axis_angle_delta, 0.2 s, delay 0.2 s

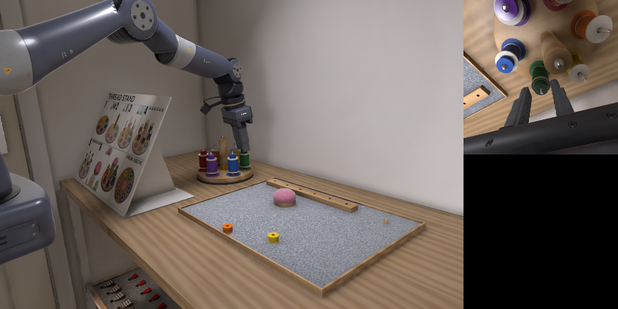R 758 38 92, 16 -7 -98, 40 92 0, 32. Base. Camera -19 -650 333, 70 67 -25, 68 -73 -5

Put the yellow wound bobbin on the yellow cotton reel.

position: -2.5 -2.7 2.1; rotation: -0.23 -0.62 -0.75 0.7
base: 0.0 0.0 0.0
